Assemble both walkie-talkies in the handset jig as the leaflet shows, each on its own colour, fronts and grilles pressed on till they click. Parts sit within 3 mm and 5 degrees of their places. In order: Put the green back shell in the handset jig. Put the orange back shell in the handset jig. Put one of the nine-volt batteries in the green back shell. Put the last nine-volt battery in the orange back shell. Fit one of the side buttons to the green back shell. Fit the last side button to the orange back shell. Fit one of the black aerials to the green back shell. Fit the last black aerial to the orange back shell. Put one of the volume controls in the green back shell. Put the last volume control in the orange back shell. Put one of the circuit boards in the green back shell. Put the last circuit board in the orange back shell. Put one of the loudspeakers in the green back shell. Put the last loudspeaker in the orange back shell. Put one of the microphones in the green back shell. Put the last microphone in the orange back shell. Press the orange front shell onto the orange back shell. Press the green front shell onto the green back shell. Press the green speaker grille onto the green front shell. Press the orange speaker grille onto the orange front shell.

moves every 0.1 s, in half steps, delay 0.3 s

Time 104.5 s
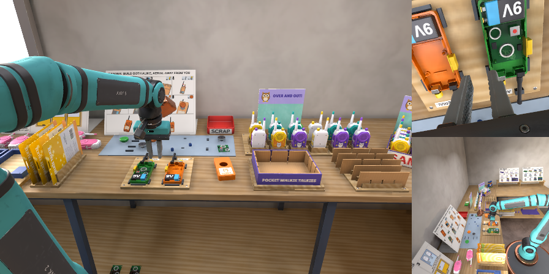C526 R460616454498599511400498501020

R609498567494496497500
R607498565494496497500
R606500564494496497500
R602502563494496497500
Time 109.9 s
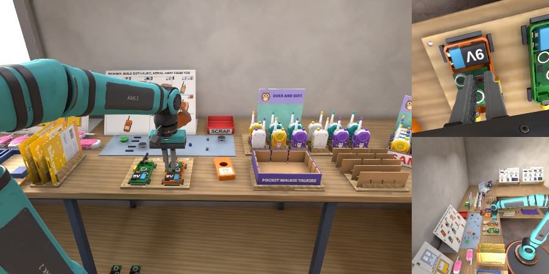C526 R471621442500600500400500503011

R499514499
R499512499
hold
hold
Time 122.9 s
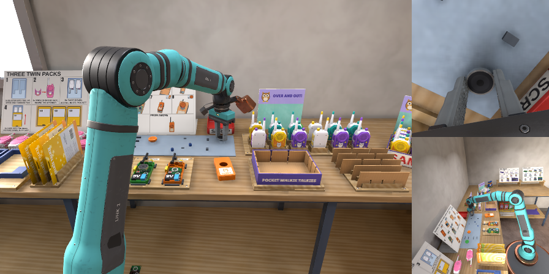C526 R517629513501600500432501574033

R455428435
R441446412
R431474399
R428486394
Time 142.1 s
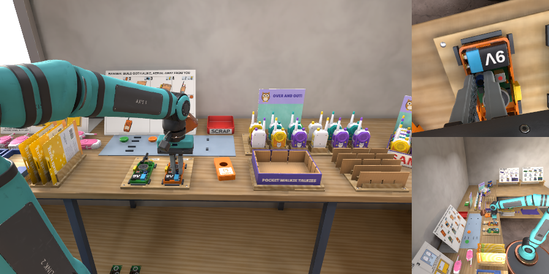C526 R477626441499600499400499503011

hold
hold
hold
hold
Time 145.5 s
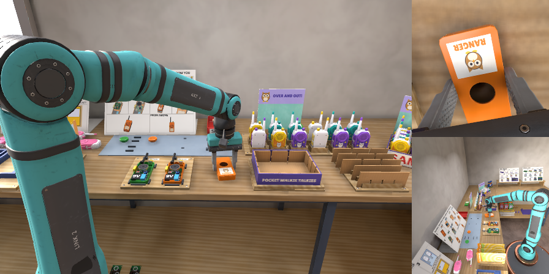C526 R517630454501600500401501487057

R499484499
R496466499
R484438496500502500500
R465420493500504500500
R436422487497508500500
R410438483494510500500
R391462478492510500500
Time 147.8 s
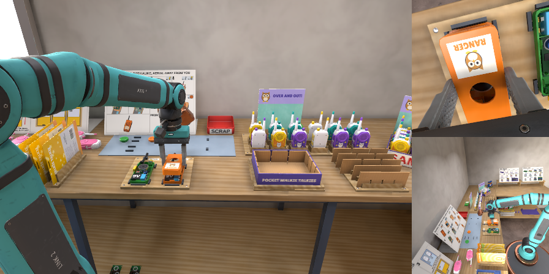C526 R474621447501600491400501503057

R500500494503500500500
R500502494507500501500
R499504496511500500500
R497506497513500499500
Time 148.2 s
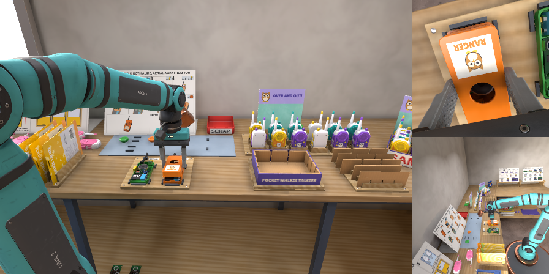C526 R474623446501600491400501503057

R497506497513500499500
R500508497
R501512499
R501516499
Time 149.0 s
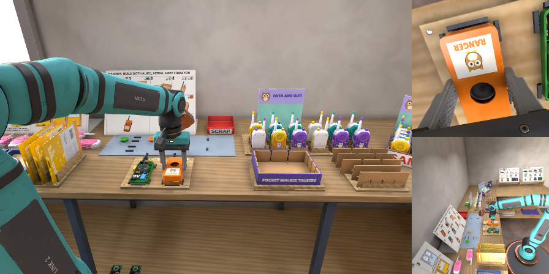C526 R474625446501600500400501503058

hold
R499504499
R499498499
R499494499
R499492499
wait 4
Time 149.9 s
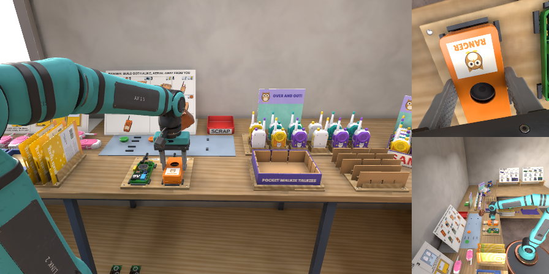C526 R474625446501600500400501503057

R499498499
R499500499
R499502499
R499502499500500500515
R499502499500500500504
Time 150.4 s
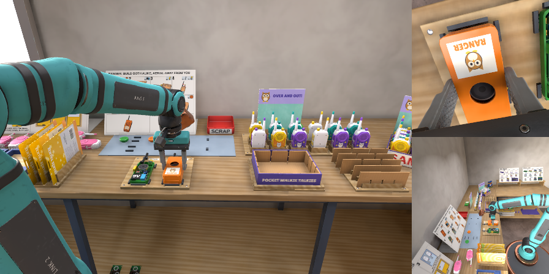C526 R474624446501600500400501503057

hold
hold
hold
hold
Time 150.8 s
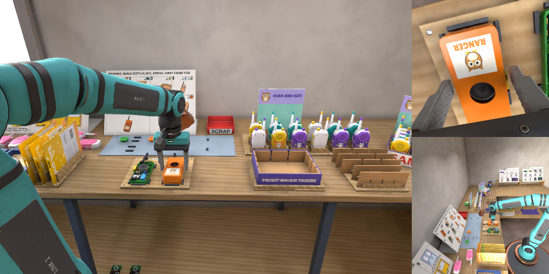C526 R474625446501600500400501503067

hold
R499472499
R499450493
R499444462
R497458426
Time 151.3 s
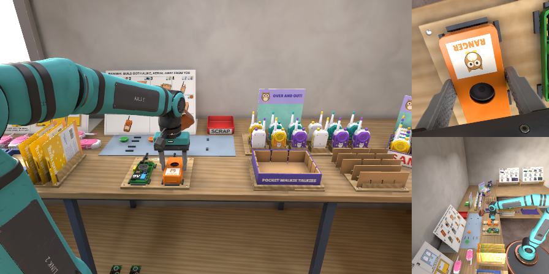C526 R474625446501600500400501503062

R496478394
R496492383
R496510385
R496526397
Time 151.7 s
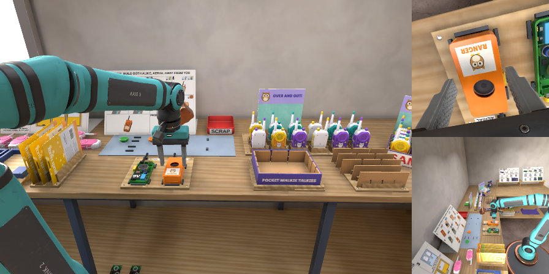C526 R474618441501600500400501503061

R496542425
R497546452
R499536479
hold
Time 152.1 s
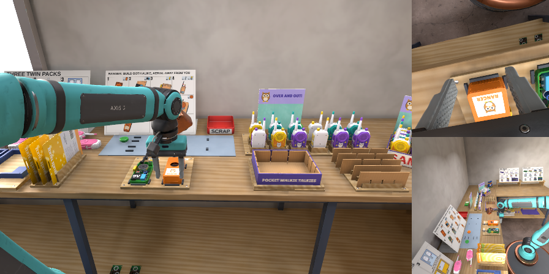C526 R474619422501600500400501503061

hold
hold
hold
B501499500
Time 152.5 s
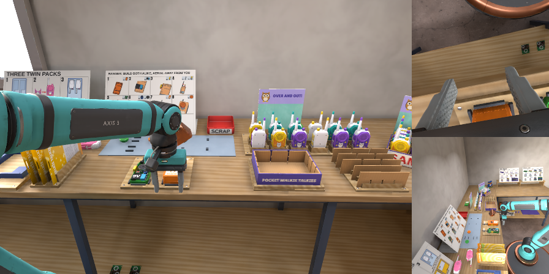C526 R473625416501600500400501503061

B506496500
R499498499 B512492500
B519488500
B525484500
B531480500
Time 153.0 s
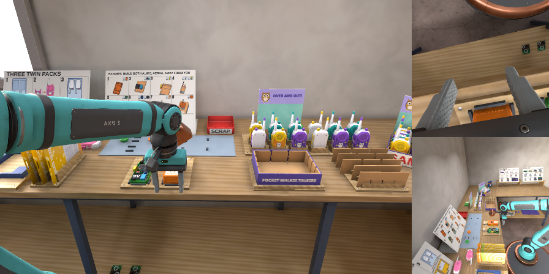C526 R474625416501600500400501503061

B536476500
B541472500
B546469500
B551466500
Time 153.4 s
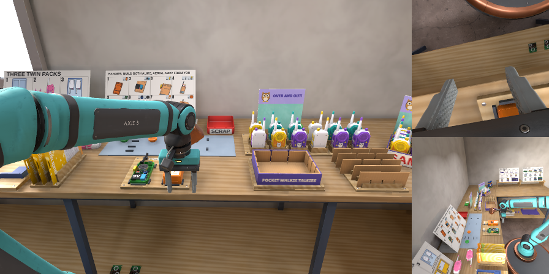C526 R485625416501600500400501503061

B555464501
B559462501
B561461500
B563459500
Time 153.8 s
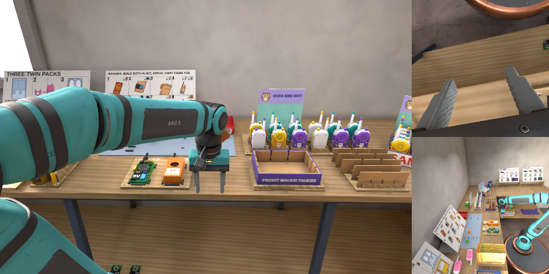C526 R507625415501600500400501503061

B564458500
B564457500
B564458500
B564458500
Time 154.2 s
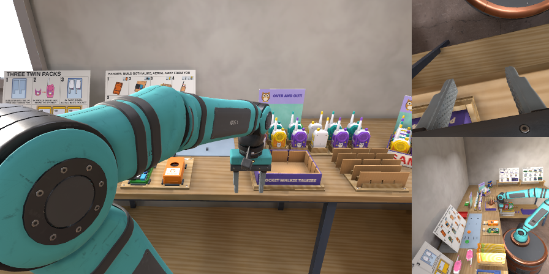C526 R536625414501600500400501503061

B563459500
B560460500
B557462501
B554465501
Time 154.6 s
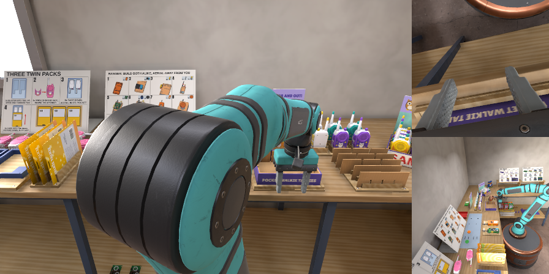C526 R568625414501600500400501503061

B550467500
B545470500
B540473500
B535477500
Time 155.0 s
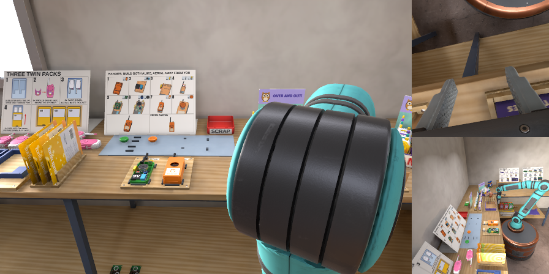C526 R596625413501600500400501503061

B530481500
B524485500
B517489500
B510493500
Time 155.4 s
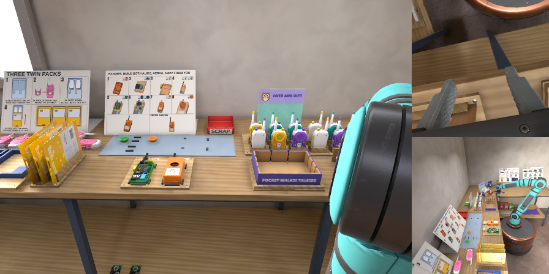C526 R616625412501600500400501503061

R497498500
hold
hold
hold
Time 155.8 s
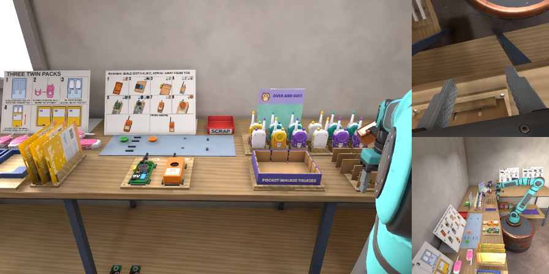C526 R625625412501600500400501503061

R500494500
R499470499
R499440501
R499404504500498500500
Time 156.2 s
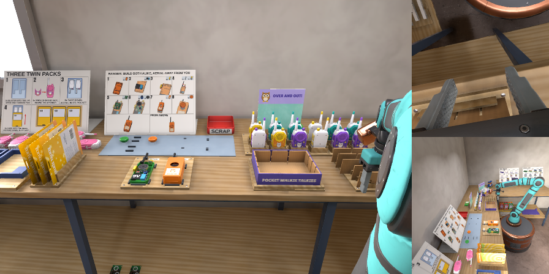C526 R625625412501600500400501503061

R500380508
R501364516500494500500
R504362524503492500500
R507366541503486500500
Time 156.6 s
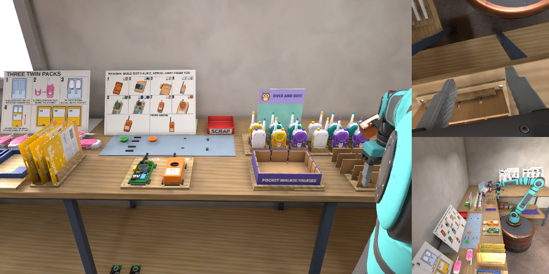C526 R625617413501600500400501503061

R511376559504482501500
R515400586506474500500
R521428609507468501504
R522460627508462503500
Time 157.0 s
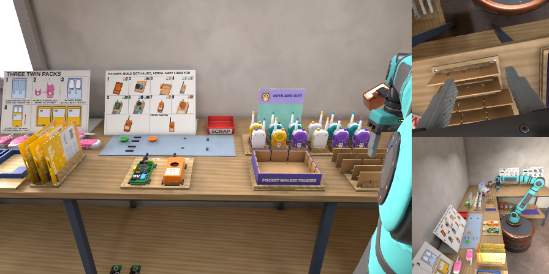C526 R626594416501600501400501498061

R525482636510458504500
R524496640511456503500
R524500640511456503500
R524500640510456504500
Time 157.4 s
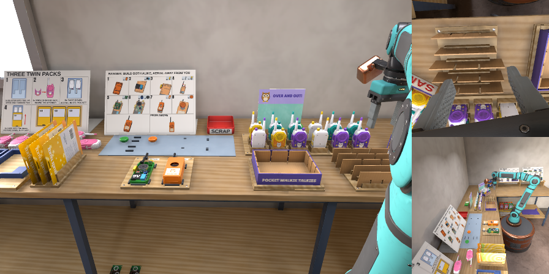C526 R629580433500600505402501481065

R525500642511456506500
R524500640510456507503
R522498639510456507500
R521498637510456507500
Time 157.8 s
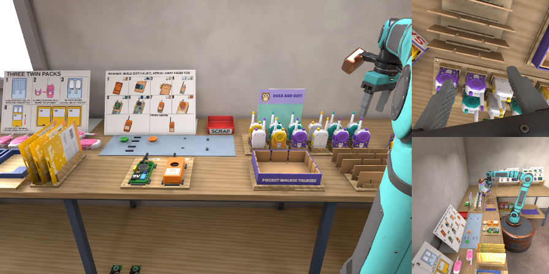C526 R634579457496599510410501456065

R521498637510458507497
R511498636508456509500
R498498634507456510500
R477498633507454510500
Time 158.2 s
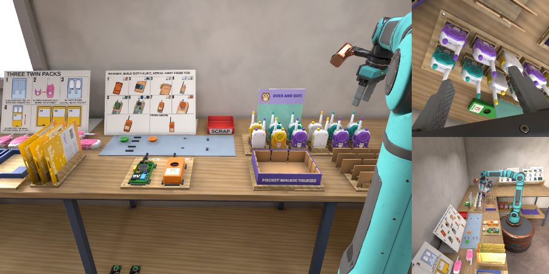C526 R638579481489599513425500434068

R459498629507456510500
R436498620507456510500
R418498610506458511504
R401496596504460510500
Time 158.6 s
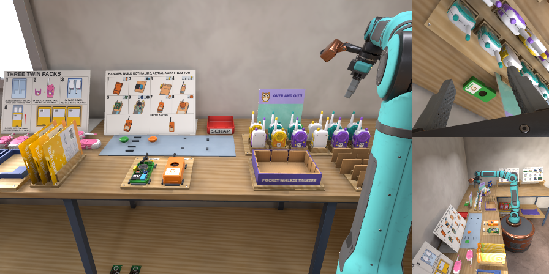C526 R638579505480597513445500417065

R391498586504464510500
R384502576503466508500
R387512570503468508500
R398536562501472510500
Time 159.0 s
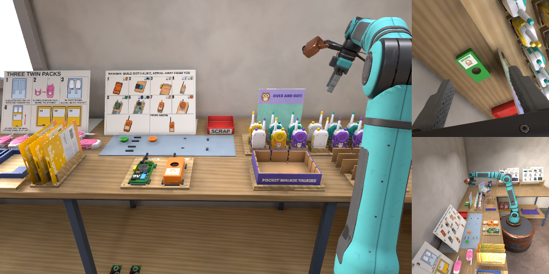C526 R626579525472595509468500405069

R415562551501476507500
R435586537501482507503
R452598525501486504500
R467602515500492503497
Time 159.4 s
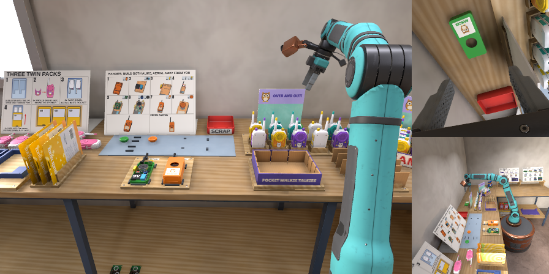C526 R607582538466594504487500401069

R479604510500494503500
R486604506
R490600504
R494588500500498500505
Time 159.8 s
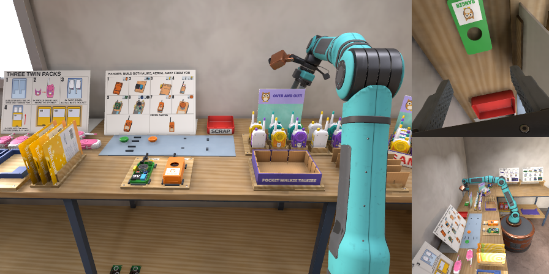C526 R597598543463593501496500400072

R496572499
R499546499
hold
R500504497
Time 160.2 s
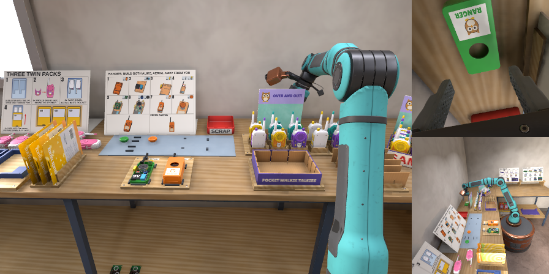C526 R595615545462593500498500400067

hold
hold
hold
hold
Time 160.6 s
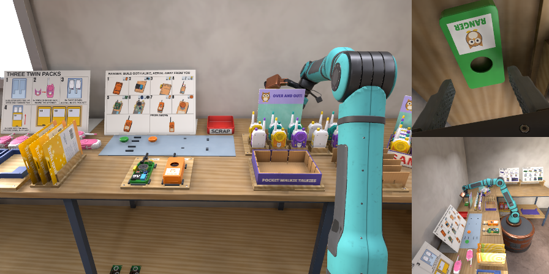C526 R595622545463593500499499400067

hold
hold
R500494497
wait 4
R513516493503502500500
R523534492
R524544490
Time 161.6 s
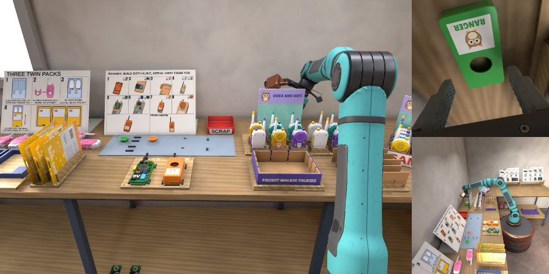C526 R595621545463593500499499400067

R513538493
R504524496
hold
hold
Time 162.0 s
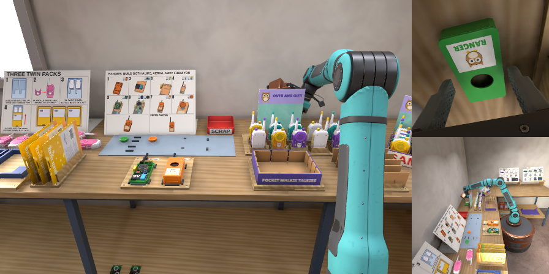C526 R598627544462593501498500400067

R499498499500500500481
hold
hold
hold
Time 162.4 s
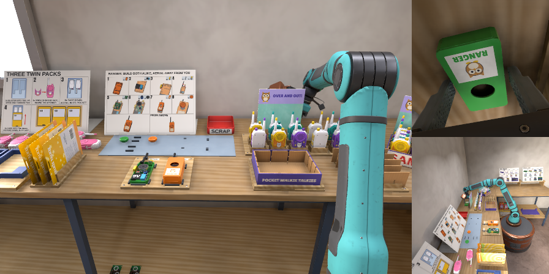C526 R598630544463593501498500400066

R500496497
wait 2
R500484497
R499464499
R497428497
R493394499
R486370497
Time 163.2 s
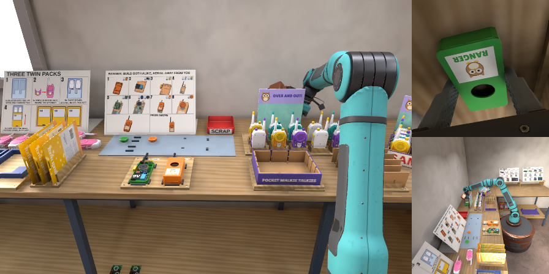C526 R598629544462593501498500400057

R475362500
R456366498
R435378500
R407404500
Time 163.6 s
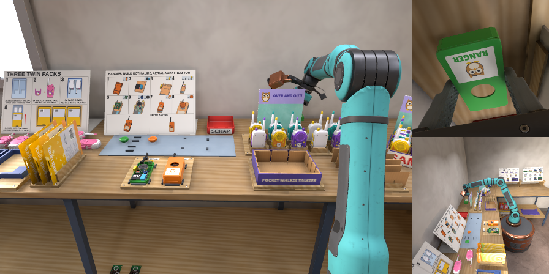C526 R597615544463593501498500400057

R385432501
R368464501
R361482500
R359494500
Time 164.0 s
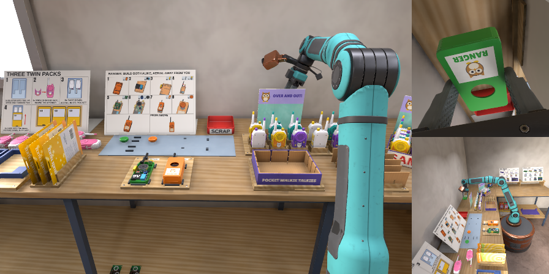C526 R588594544463593501498500400057

R359496497500502500500
R360496487500506500500
R363496475500512500500
R366496459501518501500
